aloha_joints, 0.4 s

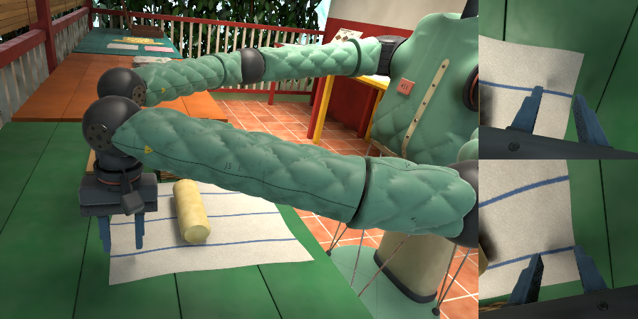R joints 83 3 -81 51 -100 92 -41, 990 105 839, 0 0 -100, 100 -4 0, 40. L joints 79 33 -74 65 77 -94 -62, 1000 290 838, 0 0 -100, 100 -3 0, 40. Torso joints 555. Camera 986 750 1226, -32 -84 -44, -95 31 11
[1.380, 0.571, -1.293, 1.127, 1.342, -1.648, -1.081, 0.36, 1.455, 0.057, -1.420, 0.884, -1.754, 1.599, -0.719, 0.37, 0.555]

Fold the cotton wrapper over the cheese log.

[1.374, 0.574, -1.293, 1.131, 1.340, -1.644, -1.081, 0.36, 1.450, 0.061, -1.423, 0.888, -1.755, 1.594, -0.718, 0.37, 0.555]
